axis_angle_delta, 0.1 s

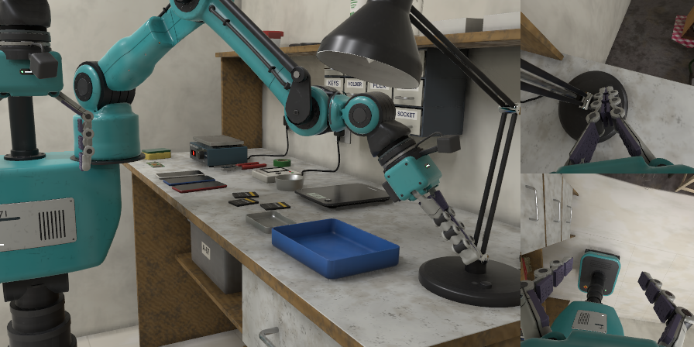R 528 3 191, 0 0 -100, 0 -100 0, 116. L 753 577 67, 56 32 -77, 50 -87 0, 0. Camera 1289 -19 330, -89 42 -19, 43 90 0

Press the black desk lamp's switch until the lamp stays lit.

right position: 0.0 0.0 0.0; rotation: 0.49 -0.83 -0.27 0.1
left position: 1.6 0.6 -0.6; gripper: 0.1
